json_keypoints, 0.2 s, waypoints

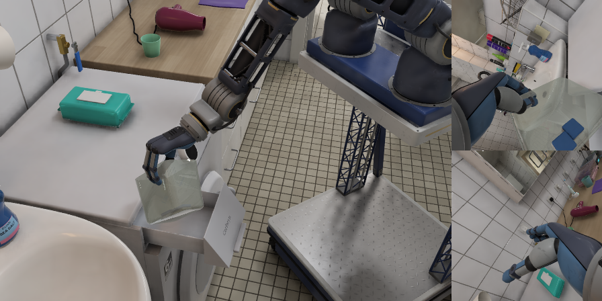R 623 -258 1298, 95 -28 11, -25 -95 -20, 81, tips 13 -10 103, 18 89 104, 3 89 105, -11 90 102. L 881 41 973, 42 18 -89, -91 11 -41, 0, tips 14 -33 104, 18 -43 106, 3 -41 104, -10 -38 102. Camera 1120 719 1635, -40 -65 -64, -86 51 1
{"right": {"points": [508.3, -224.5, 1284.8, 635.6, -210.2, 1307.6, 610.1, -305.5, 1287.6], "thumb": [12.5, -10.2, 103.3], "index": [17.8, 89.0, 104.3], "middle": [3.3, 89.5, 105.3], "ring": [-10.6, 89.9, 102.2]}, "left": {"points": [830.3, 19.2, 1079.2, 871.7, 42.4, 968.5, 889.8, 40.2, 976.6], "thumb": [13.9, -32.8, 103.8], "index": [18.1, -42.7, 105.7], "middle": [3.2, -40.8, 104.0], "ring": [-9.9, -38.0, 102.0]}}

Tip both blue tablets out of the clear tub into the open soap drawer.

{"right": {"points": [508.2, -224.6, 1284.7, 635.5, -210.3, 1307.7, 610.1, -305.6, 1287.6]}, "left": {"points": [823.6, 11.3, 1067.1, 867.5, 47.8, 961.1, 885.3, 43.1, 968.7], "thumb": [18.2, -68.7, 80.3], "index": [14.3, -16.6, 90.5], "middle": [3.9, -34.9, 100.9], "ring": [-8.8, -32.9, 99.2]}}
